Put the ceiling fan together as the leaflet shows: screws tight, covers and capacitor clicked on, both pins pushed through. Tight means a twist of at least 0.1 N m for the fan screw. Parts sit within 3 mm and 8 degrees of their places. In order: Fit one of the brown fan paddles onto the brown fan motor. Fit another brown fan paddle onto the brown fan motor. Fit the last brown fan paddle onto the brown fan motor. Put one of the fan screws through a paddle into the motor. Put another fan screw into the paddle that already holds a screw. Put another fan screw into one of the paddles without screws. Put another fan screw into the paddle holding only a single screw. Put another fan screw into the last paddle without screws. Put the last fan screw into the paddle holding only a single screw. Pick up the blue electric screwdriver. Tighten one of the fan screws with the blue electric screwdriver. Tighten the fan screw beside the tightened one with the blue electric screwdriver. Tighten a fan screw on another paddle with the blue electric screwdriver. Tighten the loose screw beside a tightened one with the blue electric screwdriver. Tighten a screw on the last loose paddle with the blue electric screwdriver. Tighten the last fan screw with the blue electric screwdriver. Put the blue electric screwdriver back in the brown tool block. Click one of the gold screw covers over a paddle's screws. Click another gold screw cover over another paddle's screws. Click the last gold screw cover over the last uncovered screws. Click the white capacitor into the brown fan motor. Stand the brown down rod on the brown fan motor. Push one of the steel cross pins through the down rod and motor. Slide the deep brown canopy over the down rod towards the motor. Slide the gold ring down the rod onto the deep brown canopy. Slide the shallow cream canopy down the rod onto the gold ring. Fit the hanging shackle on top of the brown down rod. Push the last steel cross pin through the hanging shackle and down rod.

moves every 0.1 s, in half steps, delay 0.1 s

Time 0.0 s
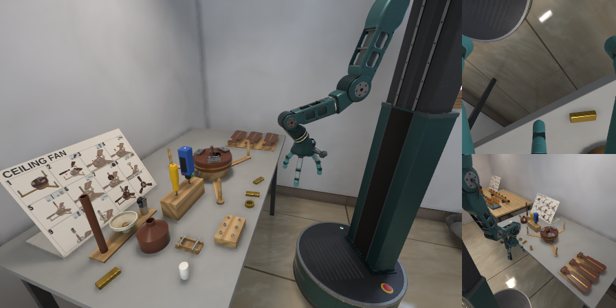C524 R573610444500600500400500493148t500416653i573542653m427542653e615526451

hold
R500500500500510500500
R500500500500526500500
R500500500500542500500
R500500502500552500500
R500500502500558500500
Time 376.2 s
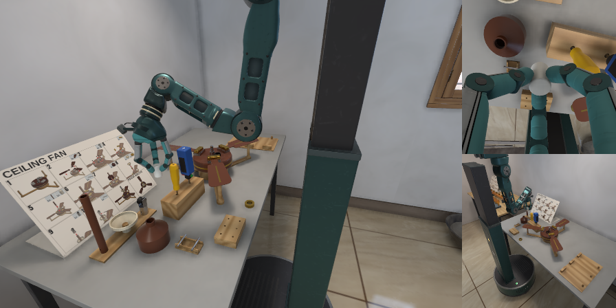C524 R441572401500600499568501573018t500484651i515509652m484509652e511542403

R491478612503516500500i473487482m527486482
R502480613503518500500i473487482m527486482
R512480613502518499500i473487482m527486482
R522482610502520499500i473487482m527486482
R533486605502520499500i473487482m527486482
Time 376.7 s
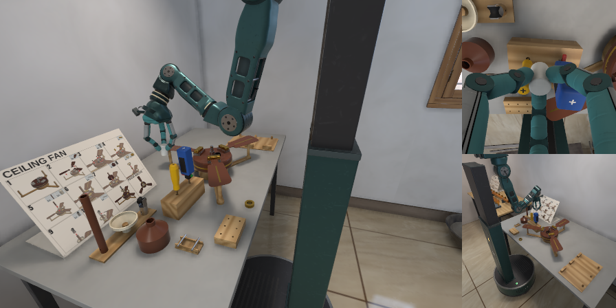C524 R441567430500600499578501562018t500484651i515509652m484509652e504540413

R542492603502518499500i473487482m527486482
R552498601502516499500i473487482m527486482
R562506596503516500500i473487482m527486482
R570512588502516499500i473487482m528486482
R575516581502514499500i473487482m528486482
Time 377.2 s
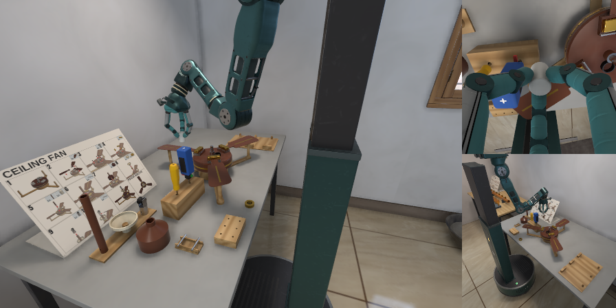C524 R454566457500600500587500549018t500484651i515509652m484509652e507539421

R577520577502514499500i473487482m528486482
R582526574500512500500i473488482m527486482
R581538569502510499500i473488482m527486482
R577554563502508499500i473488483m527486482
R563566551502508499500i473488483m528486482
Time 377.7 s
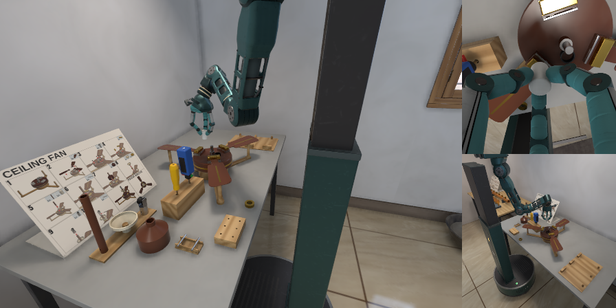C524 R475574476500600500592501539018t500484651i515509652m484509652e514539425

R545570534i472488483m528486482
R526562515502502499500i472488483m528487482
R512546503i472488483m528487482
R504526499i472488482m528487482
Ri472488482m528487482
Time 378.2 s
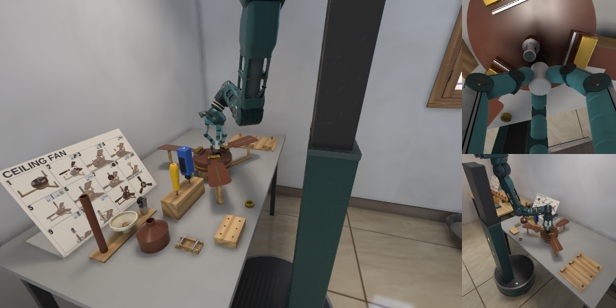C524 R484589482500600500593500536018t500484651i515509652m484509652e516539425

Ri472488483m528487482
Ri472488483m528487482
Ri472488483m528487482
Ri472488483m528487482
Ri472489483m528487482
R499498498i472489483m528487482
Ri472489483m528487482
Ri472489483m528487482
Ri472489483m528487482
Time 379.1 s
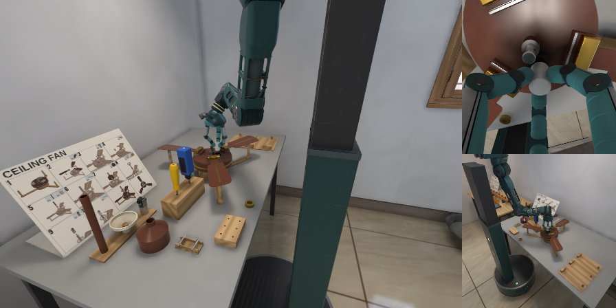C524 R484589482500600500593500536018t500484651i516509652m484509652e516539425

Ri472489483m528487482
R500502500i472489483m528487482
R499510498499500498500i472489483m528487482
R498518497i472489483m528487482
R498518497500500497500i472489483m528487482
R499516498i472489483m528487482
R499514498i472489483m528487482
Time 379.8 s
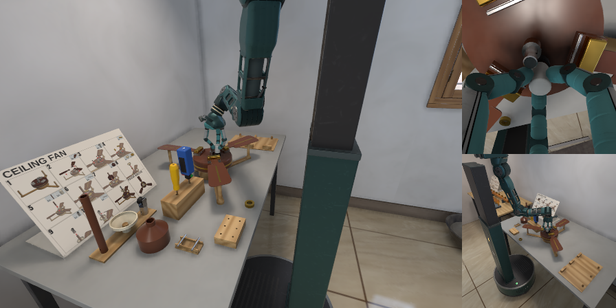C524 R483593481502600500593499536018t500484651i515509652m484509652e516540424

R499512498i472489482m528488482
Ri472489482m528488482
Ri472489482m528488482
Ri472489483m528488482
Ri472489483m528487482
R500502500i472489483m529487482
R500508500i472489483m528487482
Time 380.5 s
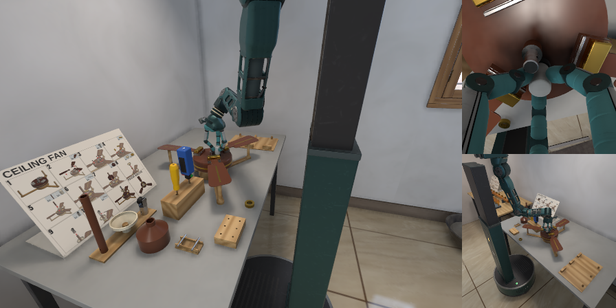C524 R483594481502600500593499536018t500484651i515509652m484509652e516540424

R500512500i472490483m528487482
Ri472490483m528488482
Ri472490483m528488482
Ri472490483m528487482
Ri472490483m528487482
Ri472490483m528487482
R499508498i472490483m528487482
R499512498i472490483m528488482
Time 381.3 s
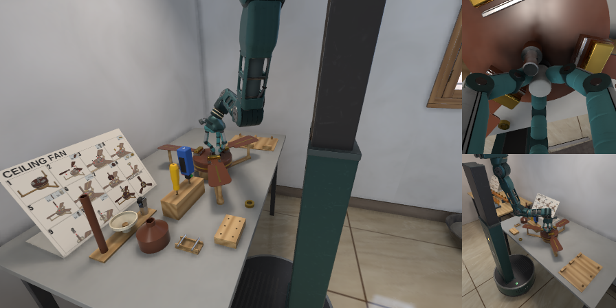C524 R483596481502600500593499536018t500484651i515509651m484509652e516540424

R499514498i472490483m528488482
R499514498i472490483m529487482
R499516498i471490482m529487481
R499516498i471490482m529487481
R499516498i471490482m529487481
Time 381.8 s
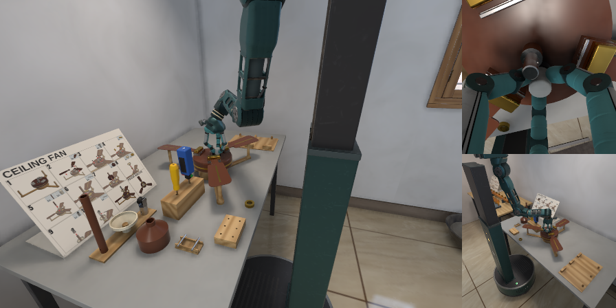C524 R483597481502600500593498536018t500485651i515509651m484509651e516540424

R499518498i471490482m530487481
Rt500520489i470490482m530487481
R499518498t500522487i472484480m529483480
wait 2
R500512497m530483479
R500508497t500522487i471483479
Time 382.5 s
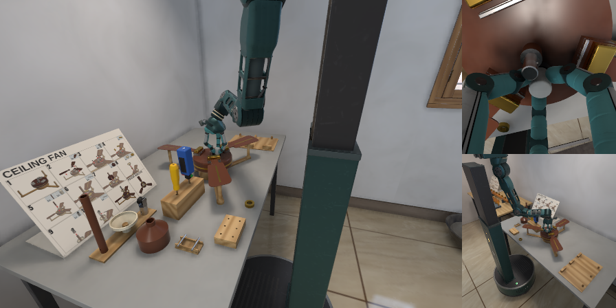C524 R483597481501600500593499536018t500485651i515509651m484509651e516540424

R500502497
R500496497
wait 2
Rt500517491i477487486m523487486
Rt500506497i492495496m508495496
Rt500499500i501500500m499500500
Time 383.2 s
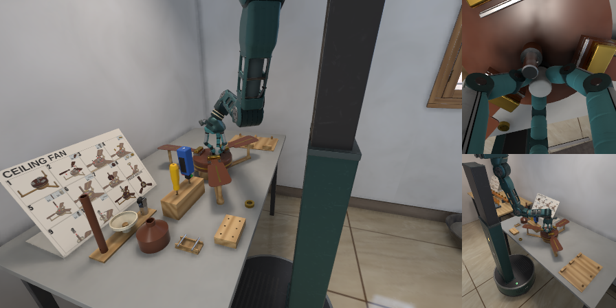C524 R483597481502600500593499536019t500484651i516509652m483510652e516540424

Rt500499500
Rt500499500i501501500m499501500
Rt500498499i501501499m499501499
Rt500493500i504502500m495503500
Rt500490501i508504500m493504501
hold
Rm497502500
